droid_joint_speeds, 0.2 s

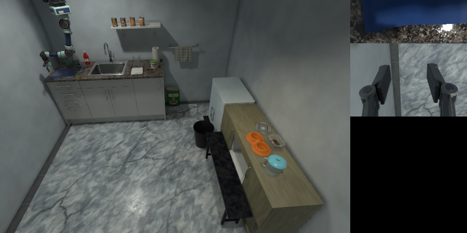R joints -62 6 92 0 -98 101, 178 332 249, 0 0 -100, -64 -77 0, 50. Torso joints 585. Base. Camera -2721 850 1395, 54 -55 -64, -72 -70 -1

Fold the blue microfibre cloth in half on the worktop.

[0.18, 0.27, -0.66, 0.00, 0.38, -0.18, 0.48, 0.000, 0.000, 0.000, 0.00]
